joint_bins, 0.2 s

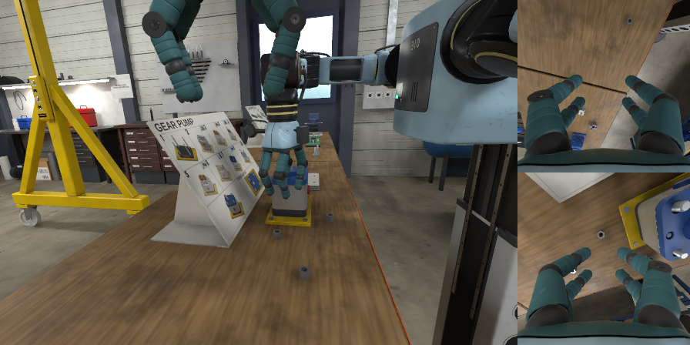R joints 92 -4 -95 87 -87 85 23, 367 113 123, -1 -1 -100, -39 -92 1, 35, tips 19 -25 131, 19 26 131, -19 26 131, -19 -26 131. L joints 119 81 -91 111 -75 115 -131, 380 377 310, 0 0 -100, -96 -27 0, 57, tips 18 37 131, 19 -36 131, -19 -37 131, -19 37 131. Torso joints 755. Base. Camera 305 603 294, 22 -94 -27, -98 -22 -5

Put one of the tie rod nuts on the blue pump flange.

118 125 117 123 119 118 127 60 128 131 126 128 124 126 128 124 126 128 132 126 128 128 128 128 128 128 128 133 128 128 128 128 128 128 128 128 128 128 128 128 128 128 128 128
